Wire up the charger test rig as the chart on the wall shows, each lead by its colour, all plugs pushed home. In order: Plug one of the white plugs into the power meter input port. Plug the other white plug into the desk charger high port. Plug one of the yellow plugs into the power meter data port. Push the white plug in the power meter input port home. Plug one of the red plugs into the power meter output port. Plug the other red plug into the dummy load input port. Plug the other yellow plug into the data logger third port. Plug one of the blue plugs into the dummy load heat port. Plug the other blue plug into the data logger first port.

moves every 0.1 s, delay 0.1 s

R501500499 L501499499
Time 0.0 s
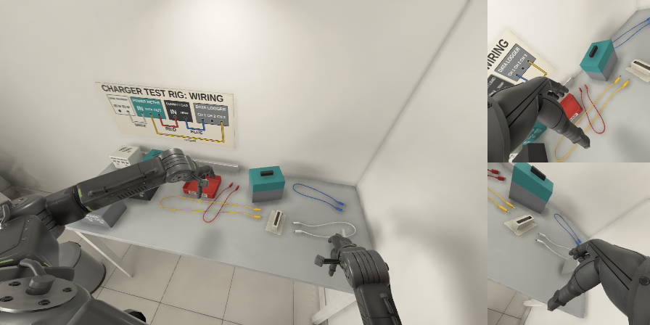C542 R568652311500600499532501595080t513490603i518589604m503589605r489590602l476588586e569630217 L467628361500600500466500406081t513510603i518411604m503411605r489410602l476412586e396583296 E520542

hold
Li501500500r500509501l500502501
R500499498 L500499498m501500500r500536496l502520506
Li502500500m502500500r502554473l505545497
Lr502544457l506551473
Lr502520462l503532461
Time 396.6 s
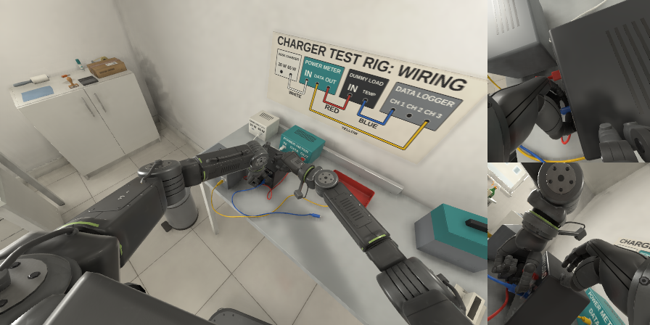C547 R531635373460575552453434559010t513530602i520553605m505553605r492534555l482533550e580607268 L521657370564576492569438464008t510476590i515448592m505462554r491464547l481465543e452592319 E518547

L499500501t503499500m500501506r500503504l501503504
L498499500i500501500m500500505r500502505l501501504
L496496500l501500503
L493493500
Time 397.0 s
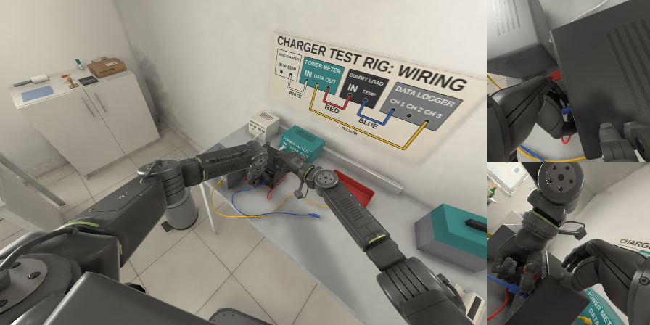C547 R531635373460575552453434559010t513530602i520553605m505553605r492534555l482533550e580607268 L521657369564576492569438463009t514476590i514445591m505464561r492466553l482467548e452591319 E518547

L490490500r500500502
Rt499463501 L488486500l500500501
L488484500e484490504
L488485500e484488505
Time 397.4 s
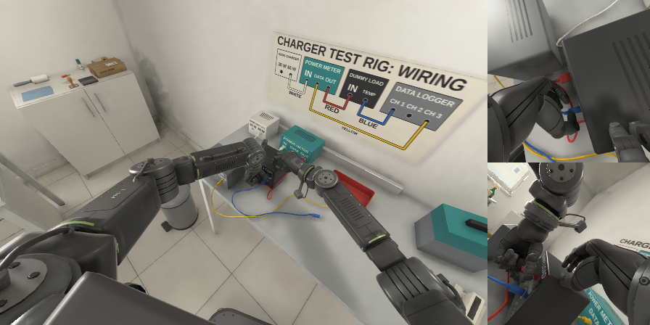C547 R531635374460575552453434559011t514530602i520553605m505553605r492534555l482533550e580607268 L518652369564576492569438463009t514476590i515445592m505464562r492466556l482467550e446590319 E518547

L491488500m500500501e488488505
L494493500e492491504
Rt500463502 L496496501e496493503
L498498501
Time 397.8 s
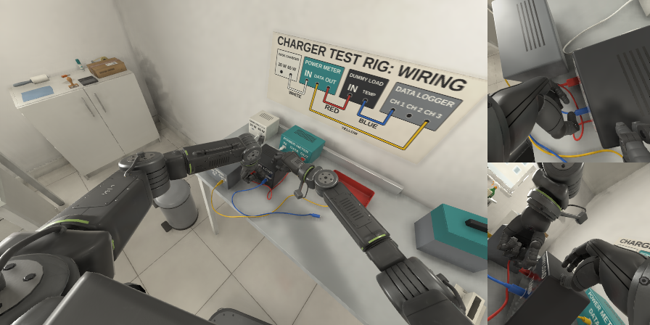C547 R532635374460575552453434559011t513530602i520553605m505553605r492534555l482533550e580607268 L515649369564576492569438463009t514476590i515445592m505464562r492466556l482467550e443587321 E518547

hold
hold
Rt499463500
Rt499464500
Rt499465501
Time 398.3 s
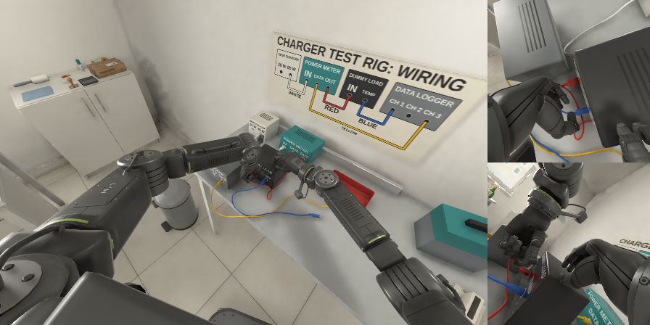C547 R532635373459575553453434558010t514530603i520553605m505553605r492534555l482533550e580607268 L515649369564576492569438464009t514476590i515445592m505464563r492466556l482467550e443586321 E518547

Rt499466501
Rt499467502
R498508500 L499498500
R497499500 L496490499e492490503
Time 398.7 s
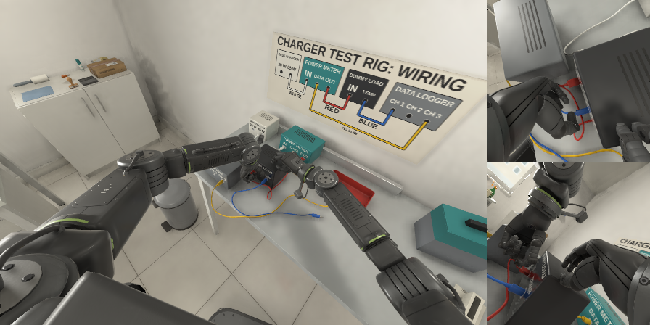C547 R532635374459575552453434559010t514530602i520553605m505553605r492534555l482533550e580607268 L515649369564576492569438464009t514476590i515445592m505464563r492466556l482467550e443586321 E518547

R499488500499500499500 L493481498500501500500e487481506
R505474498498501499500 L493471495501502500500e485472509
R517465492497502499500e544465502 L498468490503506501500e486474507
R534465482495504498500t499482499e556454497 L509475485507510501500e494482505
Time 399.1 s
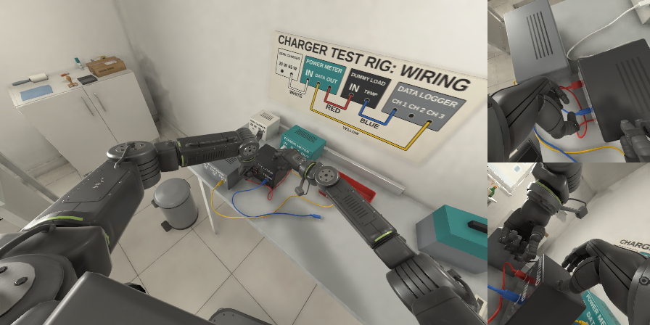C547 R533628372461577551453436561037t513503606i520553605m505553605r492534555l482533550e588601266 L513641366564576491568438461009t514476590i515445592m505464563r492466556l482467550e438578321 E518547

R547471475493506497500t499512500e560447490 L519485482510515501500t501501500i500499500
R555477471491507497500t500523500e553456479 L526494481511518501500
R557480470491507497500t500523499e544469471 L528498480512519501500t500501500
R555480469490508496500t500514499e537478467 L530500480512519501500
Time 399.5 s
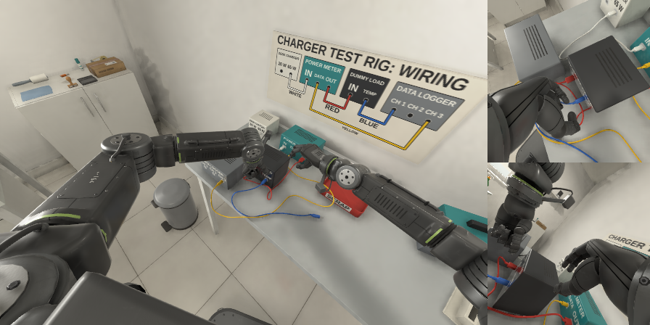C547 R550620364468582547456443569022t513519605i520553605m505553605r492534555l482533550e606586262 L520637361561578489560445442010t515477590i515444592m505464563r492466556l482467550e438576323 E518547

R554481469490508496500 L529499479513518501500
R555481470490508496500 L529499479513518501500
R557483471490508496500 L528498479513519501500t500501500i500499500
R557484473490508496500 L529498479512519501500
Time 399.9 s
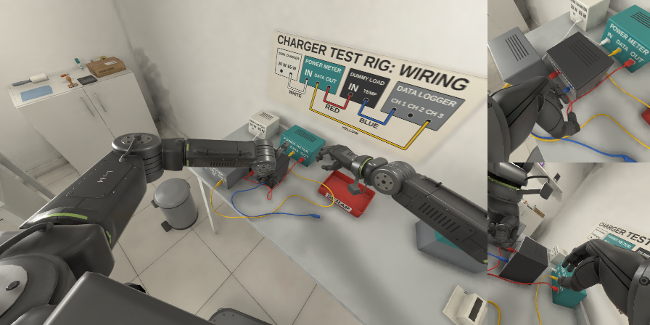C547 R567615356475587541460452578016t512525605i520553605m505553605r492534555l482533550e615581253 L529637355558581489548455425010t514477590i515444592m505464563r492466556l482467550e442576323 E518547

R556483475490508496500 L529498478512519501500
R556482477490508496500 L529499479512518501500e519500501
R554482478490508496500 L529501480513519501500t500501500e520500500
R550484480491507496500 L529500481513519501500e521500500
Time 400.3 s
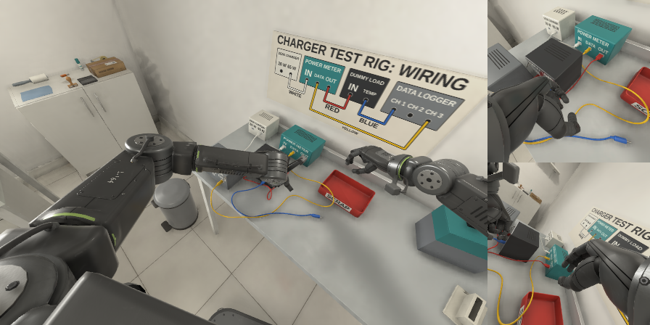C547 R586610348482593533465462586015t512525605i520553605m505553605r492534555l482533550e622574243 L539637348554584488530467410012t514478590i514443592m505464563r492466556l482467550e447577323 E518547

R542487482492506497500 L529500481513519501500i500499500e521501499
R531491485494504498500 L529500481512518501500e521501499
R519493489496503498500 L529500481512518500500e522501498
R510496494 L528500480512518500500
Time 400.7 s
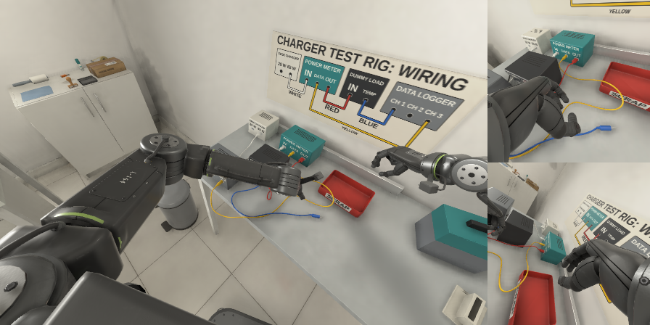C547 R601606342488596526470471591015t512525605i520553605m505553605r492534555l482533550e625568235 L550637341549586489507484402013t514478590i514443592m505464563r492466556l482467550e456577323 E518547

L527501479512518500500t500501501
L525506482511516501500
L522512485509514501500t500501500
L516520489507510500500
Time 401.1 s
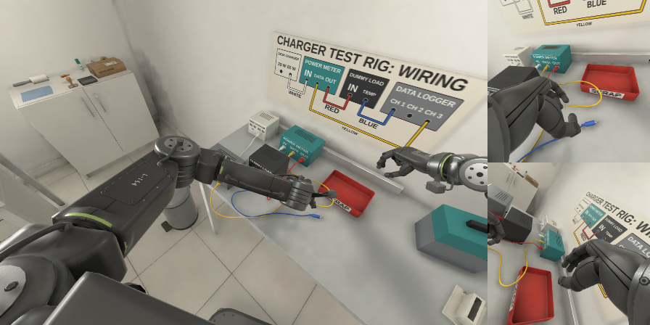C547 R602606341489596525471472592015t512525605i520553605m505553605r492534555l482533550e625567235 L558639336547588491490495401013t514479591i514442592m505464563r492466556l482467550e461578322 E518547

L511526492504506500500e514514492
R498499499 L506533496e513518490
L504537499501501500500e513519489
L503536500e511520488
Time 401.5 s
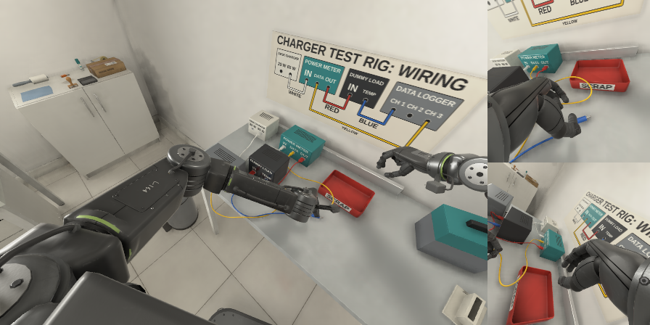C547 R602606341489596525471472592015t512525605i520553605m505553605r492534555l482533550e625567235 L562648333545589492483500402014t514479590i514442592m505464563r492466556l482467550e467583320 E518547

L503530500e510517489
L501522500e507513491
L500514499e505509494
Le502506496
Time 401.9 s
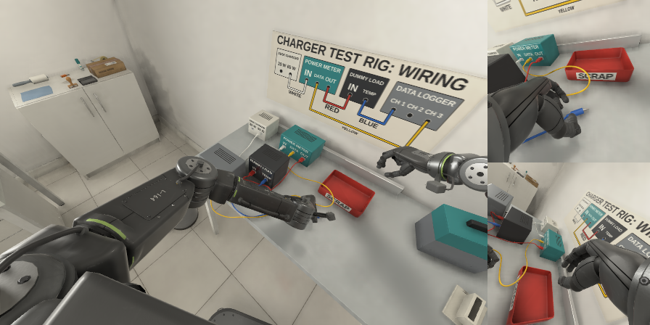C547 R602606341489596525471472592015t512525605i520553605m505553605r492534555l482533550e625567235 L564658334545589492482500402014t514479590i514442592m505464563r492466556l482467550e470589316 E518547

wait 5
R498499499 L498499499
hold
hold
R498499500
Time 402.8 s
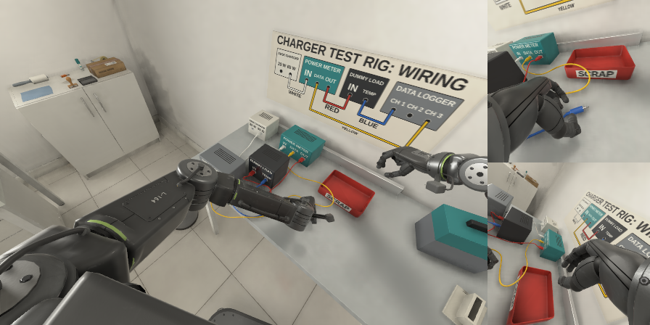C547 R602606341489596525471472592015t512525605i520553605m505553605r492534555l482533550e625567235 L564659334546589492483500402014t514479590i514442592m505464563r492466556l482467550e470590315 E518547

hold
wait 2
L502503501500504499500
L506508503500508499500
L506514503500508500500
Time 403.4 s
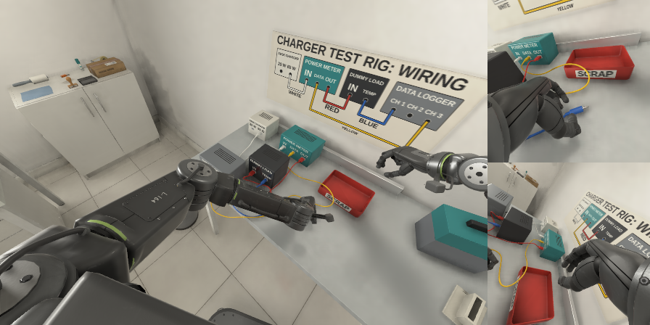C547 R602606341489596525471472592015t512525605i520553605m505553605r492534555l482533550e625567235 L564660334546588491480500402014t514479590i514442592m505464563r492466556l482467550e470590315 E518547

L505516501500506500500
L502514500e508505494
L500510499e506503496
L499506499
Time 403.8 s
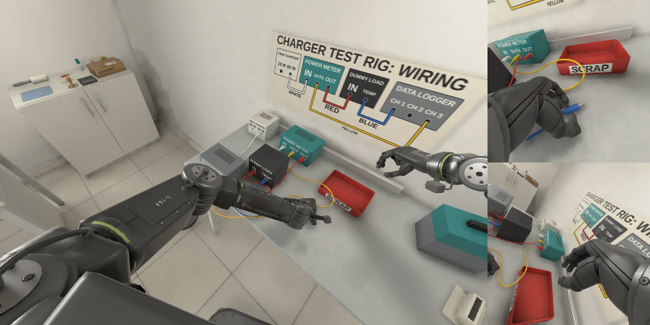C547 R602606341489596525471472592015t512525605i520553605m505553605r492534555l482533550e625567235 L566665334545589488474500403014t514479590i514442592m505464563r492466556l482467550e472592313 E518547

hold
hold
hold
hold
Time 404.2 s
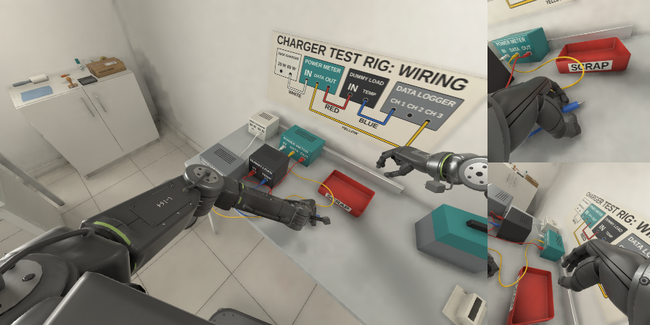C547 R602606341489596525471472592015t512525605i520553605m505553605r492534555l482533550e625567235 L566666334545588488474500404014t514479590i515442592m505464563r492466556l482467550e473592313 E518547

hold
Li499499500
L498500499
L498501499
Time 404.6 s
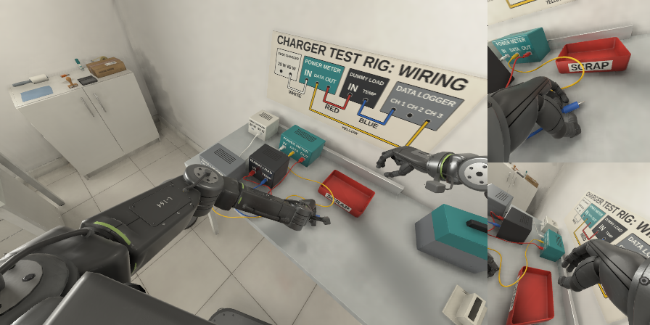C547 R602606341489596525471472592015t512525605i520553605m505553605r492534555l482533550e625567235 L566666334545588488474500403014t514479590i514442591m505464563r492466556l482467550e473592313 E518547

Lt500495500i500505500
hold
hold
Li501505500
hold
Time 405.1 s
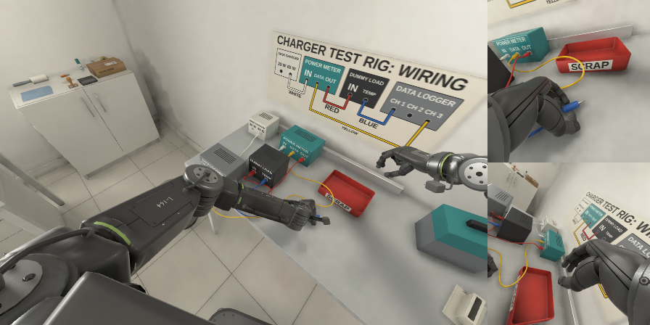C547 R602606341489596525471472592015t512525605i520553605m505553605r492534555l482533550e625567235 L566666334545588488474500403007t515475590i515447591m505464563r492466556l482467550e473592313 E518547

Lt500498500i501505500
Lt500497500i500505500
hold
Lt500500499i500501499
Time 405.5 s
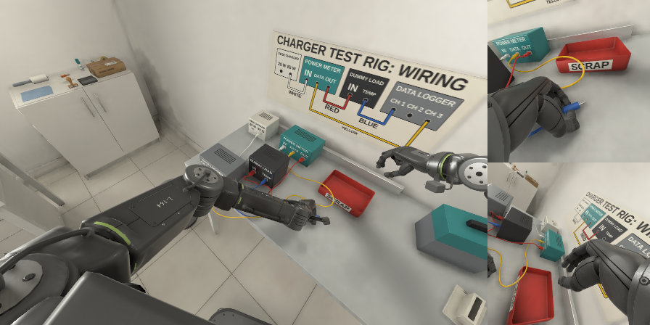C547 R602606341489596525471472592015t512525605i520553605m505553605r492534555l482533550e625567235 L566666334545588488474500403003t515473590i515452592m505464563r492466556l482467550e473592313 E518547

Lt500496498i501504497m500500498r500500498l500500499
Lt501492496i502508495m500500497l500500498
Lt501491496r500500497l501500498
Lt500493497i501507497m500500497l501500498
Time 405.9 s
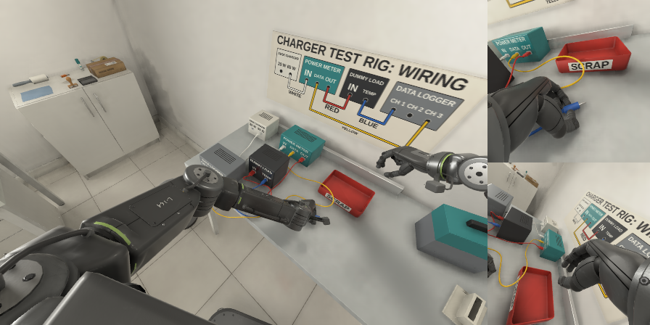C547 R602606341489596525471472592015t512525605i520553605m505553605r492534555l482533550e625567235 L566666334545589488474500403002t515473589i517453590m506464560r492466554l482467548e473593313 E518547

R496499499 L499498499t500496499i500504499m500500497r500500498l501500498
R494499500499501500500 L499496499r500500498l500500498
R488499502499502499500 L499493499m500500497r500500498l500500498
R482499504498502499500 L499489499r500500498l500500498
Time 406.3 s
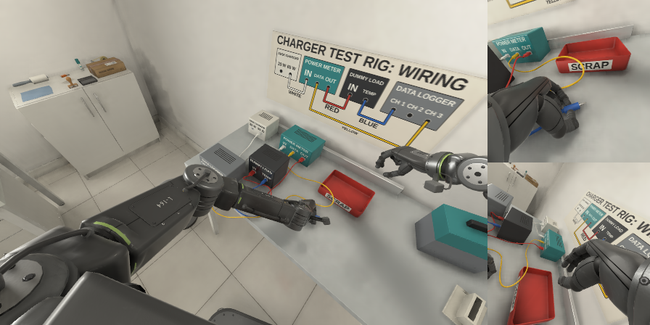C547 R601606341489596525471473592015t512525605i520553605m505553605r492534555l482533550e625567235 L566666334545589488474500403002t515473590i516453591m506464557r492467551l482467546e473592313 E518547

R475500506497503498500 L498483498
R470500507496504498500 L497477498m500500498r500499498l500499498
R467500508495504498500 L492473498497499500500
R467501508495504498500 L485473498492497500500e485481514
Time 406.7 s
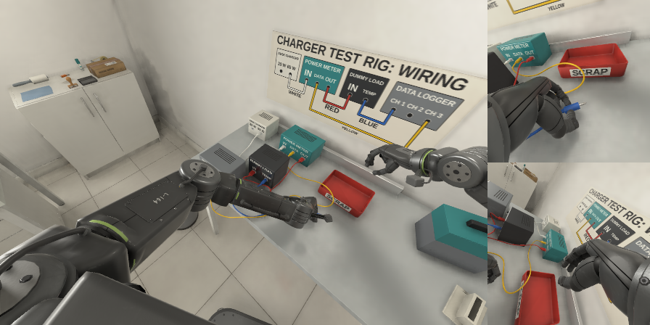C547 R593606344491597522474477594015t512525605i520553605m505553605r492534555l482533550e624568239 L565660334545588488474500403002t515473590i516453592m506463555r492466549l482466544e471590315 E518547

R467500507495504498500 L476475498487494501500t501494498i501506497m500499499r500499499l500499499e478478516
R468499506495504497500 L469476497483492501500t501493497i501507496m500499499r500499499e472478516
R467499505495504497500 L463477496480491501500t501492496i501508495e467479515
R466500505495504497500 L461476496479491501500t501491496i501509495r500499499e464479513
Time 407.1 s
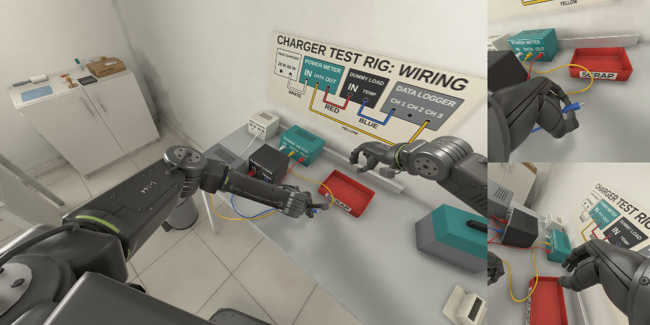C547 R583606346495599516478483596015t512525605i520553605m505553605r492534555l482533550e621569247 L558652333546586478481486403002t515472590i516453591m506463553r492465548l482465543e464584320 E518547

R468500506496504498500e488499525 L460477496479490501500t501489495i502510494e463479510
R472500506496504498500 L460477497479490502500
R479499504 L461477496479490502500t501488494i502511494
R486499502 L460478496478491502500
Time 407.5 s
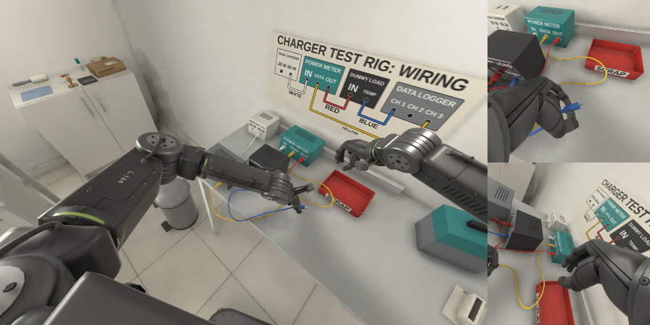C547 R573607348498599511482489598015t512525605i520553605m505553605r492534555l482533550e618569254 L545644331548580464493463407002t515472590i517453591m506462553r492464547l482465543e452577323 E518547

R492499500499501500500 L460479495478491501500
L460480495478491501500
L460480496479491501500
L460479496479491501500e464487495
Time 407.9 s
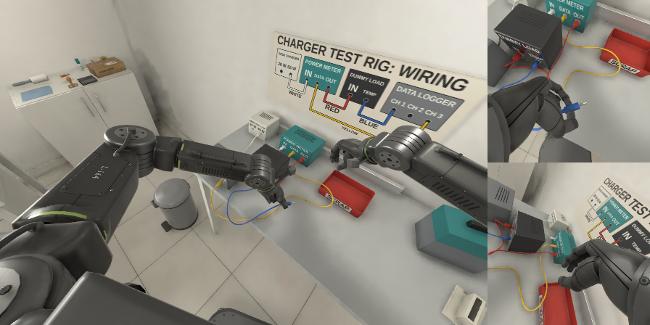C547 R571607348498600509484490598015t512525605i520553605m505553605r492534555l482533550e616569257 L531636330553569450504439421002t514472590i517454591m506462553r492464547l482465543e436571323 E518547

L463480497481491501500e469486495
L468482497483492501500e472489494
L476485497486494501500
R500499499 L483489498490496501500t503488494
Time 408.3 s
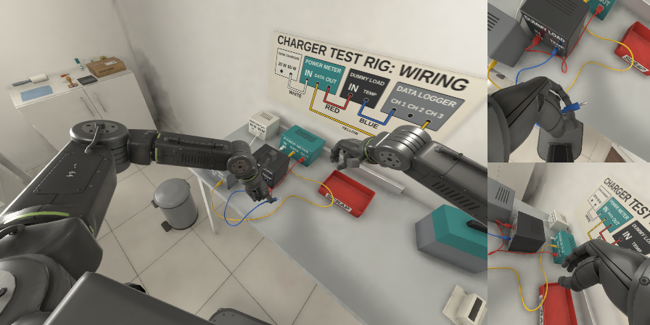C547 R571607348498600509484490598015t512525605i520553605m505553605r492534555l482533550e616569257 L521630329557559443511426434002t514472590i517454591m506462553r492464547l482465543e427568322 E518547

L491493498
Lt502491496i500508496
Lt502494498i500505498
hold
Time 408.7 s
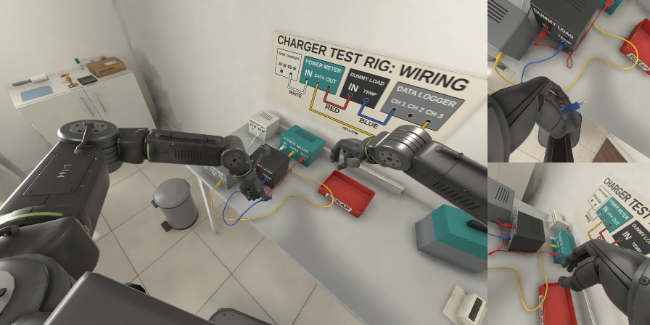C547 R571607348498600509484490598015t512525605i520553605m505553605r492534555l482533550e616569257 L517628328558556441514422439002t515472590i515453592m506462553r492464547l482465543e423567321 E518547

hold
hold
hold
L500500499
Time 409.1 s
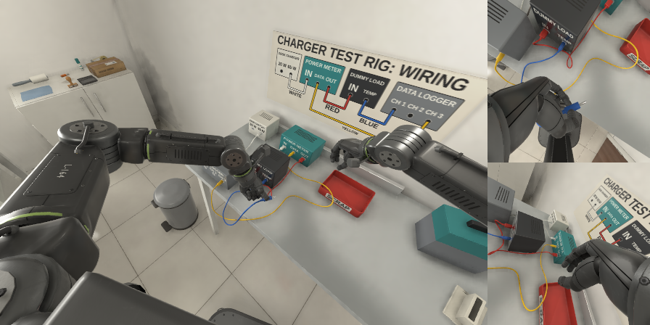C547 R571607348498600509484490598015t512525605i520553605m505553605r492534555l482533550e616569257 L518628328558556441514422439002t515472590i516453592m506462553r492464547l482465543e423567321 E518547

hold
R501499499
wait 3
R499500498
B503505504
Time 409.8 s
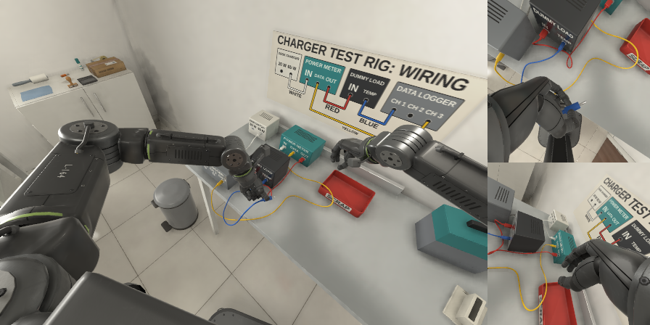C547 R571606348498600509484490598015t512525605i520553605m505553605r492534555l482533550e616569257 L518628328558556441514422439002t515472590i516453592m506462553r492464547l482465543e424567321 E518547

B510515511
B518527519
B524537527
B528546533
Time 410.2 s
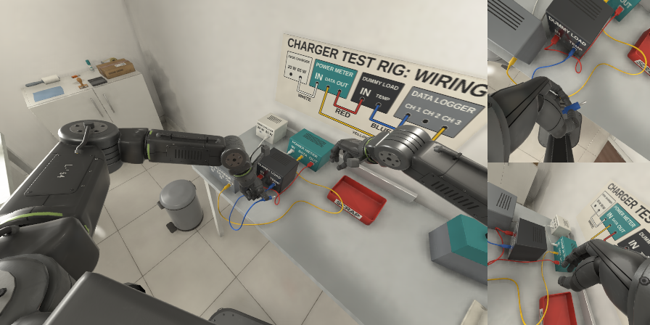C547 R570607349498599510484490598015t512525605i520553605m505553605r492534555l482533550e616569257 L517628330558556441514422439002t516472590i516453592m506462553r492464547l482465543e424567322 E518547

B532552537
B534554539
R500498497 L500498497500500500500 B533553539
B530549536
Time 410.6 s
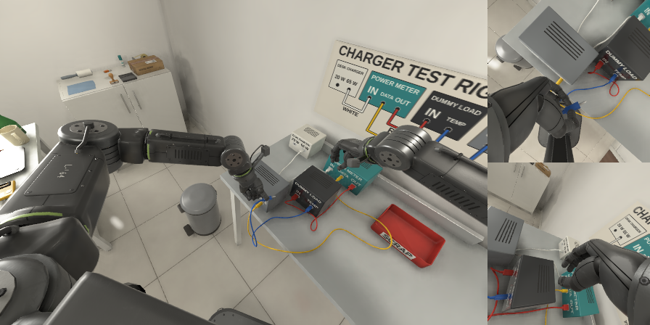C547 R571607348498600509484491598015t512525605i520553605m505553605r492534555l482533550e619569252 L518628328558556441514422439002t516472590i516453592m506462553r492464547l482465543e427567319 E518547

B527543531
B522534525
B515524518
L503499496 B507512509
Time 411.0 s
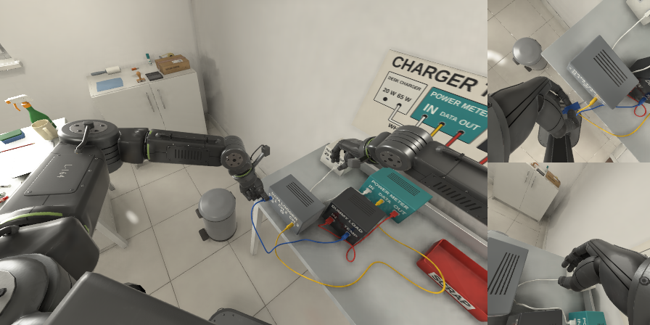C547 R572607347499600509484491598015t512525605i520553605m505553605r492534555l482533550e619569253 L518628328558555441513421440002t516472590i516453592m506462553r492464547l482465543e426566319 E518547

hold
hold
hold
hold
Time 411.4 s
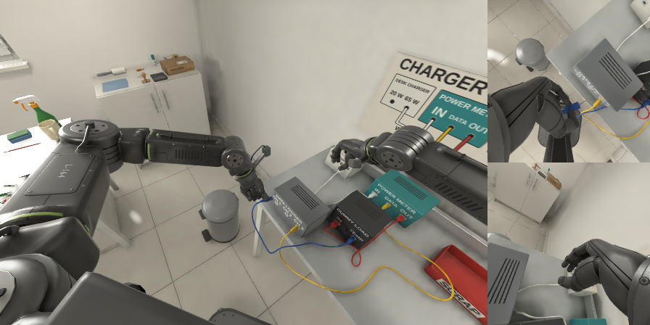C547 R571606348498600510484490598015t512525605i520553605m505553605r492534555l482533550e616569258 L517628328558556441514422439002t516472590i516453592m506462553r492464547l482465543e423567322 E518547

hold
hold
hold
hold
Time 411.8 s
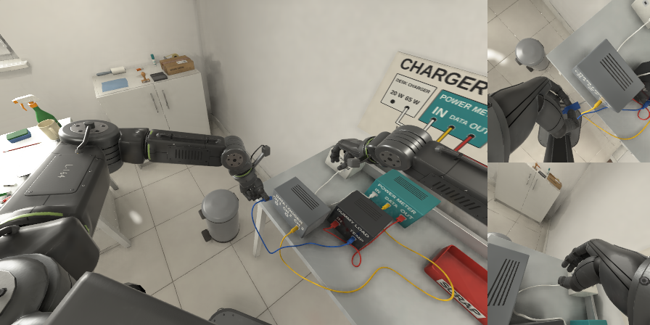C547 R571607348498600509484491598015t512525605i520553605m505553605r492534555l482533550e617569257 L518628328558556441514421440002t516472590i516453592m506462553r492464547l482465543e424567320 E518547

hold
hold
hold
hold
